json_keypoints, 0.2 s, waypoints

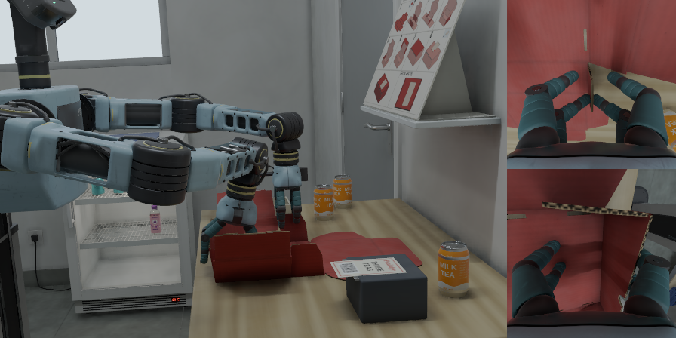R 423 -60 29, -23 1 -97, -97 2 23, 83, tips 19 -51 131, 19 48 132, -19 48 131, -19 -49 131. L 570 110 57, 0 0 -100, 2 100 0, 39, tips 18 29 130, 19 -26 131, -19 -7 127, -19 6 126. Base. Camera 429 -1242 433, 5 98 -18, 100 -6 -5
{"right": {"points": [451.1, -61.6, 145.3, 473.1, -61.4, 16.6, 373.1, -59.3, 40.6], "thumb": [18.5, -50.8, 130.6], "index": [18.6, 48.4, 131.6], "middle": [-18.6, 48.4, 131.4], "ring": [-18.6, -49.2, 131.1]}, "left": {"points": [570.4, 110.9, 176.6, 570.9, 139.7, 56.4, 569.8, 81.0, 56.7], "thumb": [17.7, 29.3, 129.9], "index": [18.6, -25.6, 131.1], "middle": [-18.6, -7.3, 126.6], "ring": [-18.6, 6.5, 126.2]}, "base": [0.0, 0.0, 0.000]}

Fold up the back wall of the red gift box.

{"right": {"points": [453.4, -61.7, 138.2, 471.9, -62.0, 9.1, 373.2, -60.0, 35.3], "thumb": [18.5, -50.7, 131.6], "index": [18.6, 47.0, 131.8], "middle": [-18.6, 45.6, 131.1], "ring": [-18.6, -48.2, 131.1]}, "left": {"points": [569.7, 103.0, 176.8, 570.1, 132.1, 56.7, 569.1, 72.9, 57.0], "thumb": [18.2, 29.9, 130.3], "index": [18.6, -25.9, 131.2], "middle": [-18.6, 8.3, 116.9], "ring": [-18.6, -9.2, 116.4]}}
